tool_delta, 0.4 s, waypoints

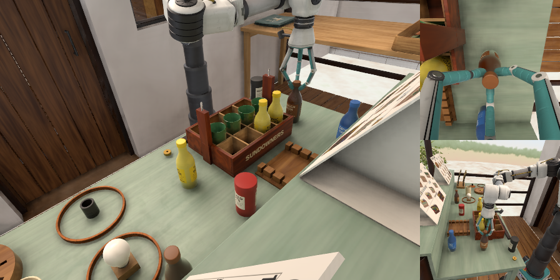R 277 417 843, 0 100 0, 98 0 19, 17, tips 0 -14 198, 13 8 199, -14 8 199. Base. Camera 566, -6 60 80, 100 9 0

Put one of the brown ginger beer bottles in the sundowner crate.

R498500487500500500521t500530486i461477478m540476478 B500500500
